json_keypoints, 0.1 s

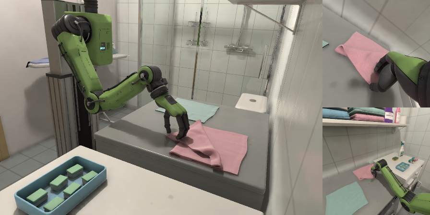R 624 -221 872, 6 -1 -100, 98 -20 6, 40, tips 15 20 124, 21 75 125, 4 75 125, -12 75 122. Camera 869 -866 1220, -40 85 -35, 89 45 5
{"arm": {"points": [616.6, -219.4, 992.2, 594.5, -214.8, 870.5, 653.3, -226.7, 874.3], "thumb": [14.5, 19.5, 124.4], "index": [21.0, 74.6, 125.4], "middle": [4.3, 74.8, 125.2], "ring": [-12.5, 74.8, 121.8]}}

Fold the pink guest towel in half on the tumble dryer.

{"arm": {"points": [615.4, -219.0, 989.2, 593.7, -214.2, 867.5, 652.6, -226.3, 871.4], "thumb": [14.7, 19.3, 124.4], "index": [21.0, 74.7, 125.3]}}
